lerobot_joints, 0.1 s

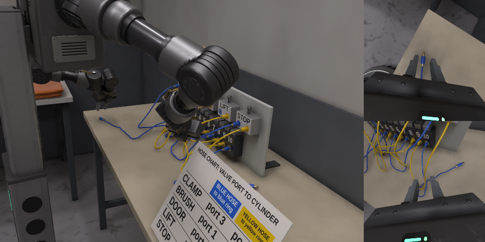R joints 55 64 -121 128 23 -41 60, 400 -265 195, 61 35 -71, 50 -87 0, 30. L joints -11 33 -15 102 18 -98 101, 319 500 75, -9 49 -86, 98 18 0, 30. Torso joints 945. Base. Camera -190 -1161 687, 48 80 -37, 86 -51 3
{"right_j1.pos": 55.4, "right_j2.pos": 64.1, "right_j3.pos": -121.1, "right_j4.pos": 128.3, "right_j5.pos": 23.4, "right_j6.pos": -40.7, "right_j7.pos": 59.8, "right_grip.pos": 27, "left_j1.pos": -10.5, "left_j2.pos": 33.3, "left_j3.pos": -14.6, "left_j4.pos": 102.5, "left_j5.pos": 17.9, "left_j6.pos": -98.1, "left_j7.pos": 101.1, "left_grip.pos": 27, "t1.pos": 945.2, "forward.pos": 0.0, "left.pos": 0.0, "turn_left.pos": 0.0}

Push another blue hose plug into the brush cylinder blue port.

{"right_j1.pos": 55.5, "right_j2.pos": 64.1, "right_j3.pos": -121.1, "right_j4.pos": 128.2, "right_j5.pos": 23.2, "right_j6.pos": -40.6, "right_j7.pos": 60.0, "right_grip.pos": 27, "left_j1.pos": -9.4, "left_j2.pos": 32.3, "left_j3.pos": -15.2, "left_j4.pos": 99.3, "left_j5.pos": 18.4, "left_j6.pos": -97.0, "left_j7.pos": 102.3, "left_grip.pos": 27, "t1.pos": 945.1, "forward.pos": 0.2, "left.pos": 0.0, "turn_left.pos": 0.0}
